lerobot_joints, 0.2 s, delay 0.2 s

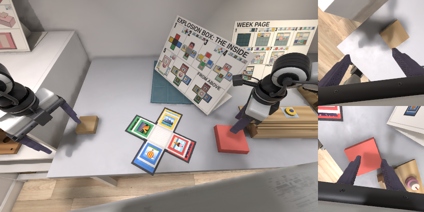R joints 81 81 -95 127 -102 79 1, 344 -347 102, 3 -2 -100, 72 -69 4, 55. L joints 103 61 -116 116 -91 74 -74, 401 280 118, 0 0 -100, 79 -62 0, 114. Torso joints 405. Base. Head -10 54. Camera 142 -13 565, 58 -10 -81, -17 -98 0
{"right_j1.pos": 80.9, "right_j2.pos": 80.6, "right_j3.pos": -95.0, "right_j4.pos": 126.5, "right_j5.pos": -101.8, "right_j6.pos": 79.2, "right_j7.pos": 1.0, "right_grip.pos": 43, "left_j1.pos": 103.3, "left_j2.pos": 60.6, "left_j3.pos": -116.4, "left_j4.pos": 116.0, "left_j5.pos": -90.6, "left_j6.pos": 73.9, "left_j7.pos": -74.1, "left_grip.pos": 89, "t1.pos": 405.3, "forward.pos": 0.0, "left.pos": 0.0, "turn_left.pos": 0.0, "pan.pos": -9.9, "tilt.pos": 53.9}

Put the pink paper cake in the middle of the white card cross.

{"right_j1.pos": 79.9, "right_j2.pos": 87.2, "right_j3.pos": -91.2, "right_j4.pos": 107.8, "right_j5.pos": -95.1, "right_j6.pos": 79.6, "right_j7.pos": 5.5, "right_grip.pos": 43, "left_j1.pos": 103.3, "left_j2.pos": 60.5, "left_j3.pos": -116.4, "left_j4.pos": 116.0, "left_j5.pos": -90.6, "left_j6.pos": 73.9, "left_j7.pos": -74.0, "left_grip.pos": 89, "t1.pos": 405.3, "forward.pos": 0.0, "left.pos": 0.0, "turn_left.pos": 0.0, "pan.pos": -9.9, "tilt.pos": 53.8}
